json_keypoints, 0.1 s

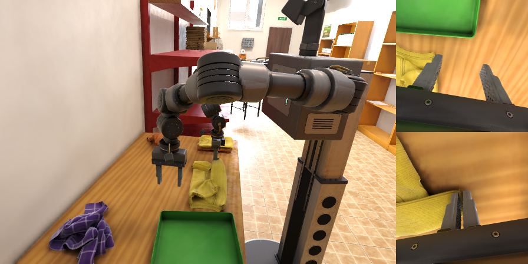R 323 -245 829, 0 0 -100, -20 -98 0, 6. L 554 177 952, 0 0 -100, 98 -21 0, 60. Base. Camera 526 892 1414, -8 -93 -36, -100 7 4
{"right": {"points": [323.2, -244.1, 949.4, 325.7, -232.2, 829.3, 320.4, -257.2, 829.4]}, "left": {"points": [553.6, 176.7, 1071.9, 593.0, 168.6, 951.9, 514.4, 185.5, 951.9]}, "base": [0.0, 0.0, 0.000]}

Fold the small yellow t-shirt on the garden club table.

{"right": {"points": [322.6, -243.9, 949.2, 327.0, -222.1, 829.1, 317.7, -266.8, 829.3]}, "left": {"points": [553.8, 176.8, 1071.9, 593.2, 168.6, 951.9, 514.6, 185.5, 951.8]}}
